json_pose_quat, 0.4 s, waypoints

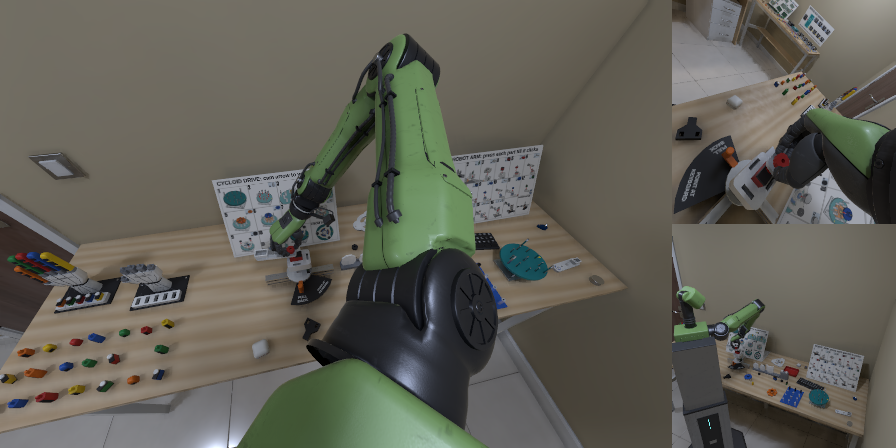R 406 -312 193, 3 -7 -100, 50 86 -5, 17, tips 14 32 124, 24 63 125, 6 64 125, -10 40 62. Base. Head -58 50. Camera 92 -65 757, 34 -54 -77, -85 -53 0
{"arm": {"position": [0.406, -0.312, 0.193], "rotation": [0.024, 0.260, 0.965, -0.030], "gripper": 0.017, "thumb": [0.014, 0.032, 0.124], "index": [0.024, 0.063, 0.125], "middle": [0.006, 0.064, 0.125], "ring": [-0.010, 0.040, 0.062]}, "base": [0.000, 0.000, 0.000], "head": [-1.011, 0.873]}

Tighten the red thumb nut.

{"arm": {"position": [0.407, -0.313, 0.194], "rotation": [-0.038, 0.471, 0.880, 0.047], "gripper": 0.002, "thumb": [0.016, 0.044, 0.120], "index": [0.023, 0.054, 0.123], "middle": [0.006, 0.058, 0.123], "ring": [-0.010, 0.041, 0.057]}}
